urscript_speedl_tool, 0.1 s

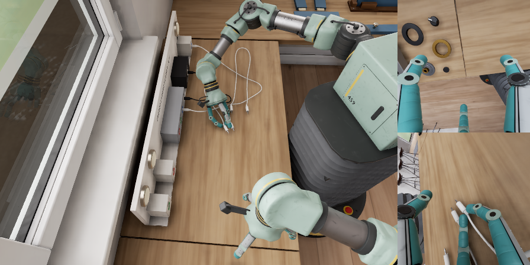R 66 963 617, 30 66 -69, -26 75 60, 52, tips 0 -73 147, 12 7 148, -13 7 147. L 121 699 136, 0 100 0, -29 0 96, 142, tips 0 82 147, 71 -41 147, -71 -41 147. Base. Camera 1690, -4 86 51, 100 4 0

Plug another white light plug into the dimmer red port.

speedl(in_tool([0.000, 0.000, 0.000, 0.00, 0.00, 0.00]), a=5) # right
rq_move(182) # right
set_thumb([0.000, 0.000, 0.000]) # right
set_index([-0.050, -0.024, -0.019]) # right
set_middle([0.030, -0.014, -0.009]) # right
speedl(in_tool([0.000, 0.000, 0.000, 0.00, 0.00, 0.00]), a=5) # left
rq_move(0) # left
set_thumb([0.000, 0.000, 0.000]) # left
set_index([0.000, 0.000, 0.000]) # left
set_middle([0.000, 0.000, 0.000]) # left
set_base([0.000, 0.000, 0.00])
